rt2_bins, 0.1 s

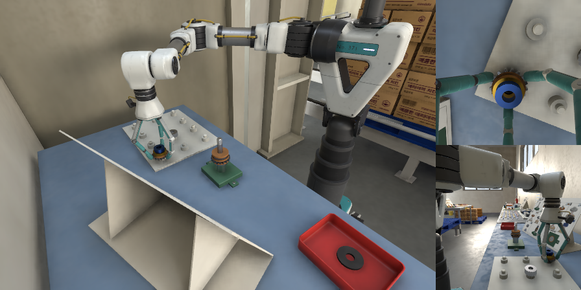R 595 -374 31, 0 0 -100, -96 26 0, 51, tips 0 -31 199, 28 16 199, -28 16 199. Base. Camera 886 230 490, -56 -60 -57, -71 71 -6

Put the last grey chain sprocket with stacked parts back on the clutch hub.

0 128 128 129 128 128 128 204 128 128 128 128 128 128 128 128 128 128 128 128
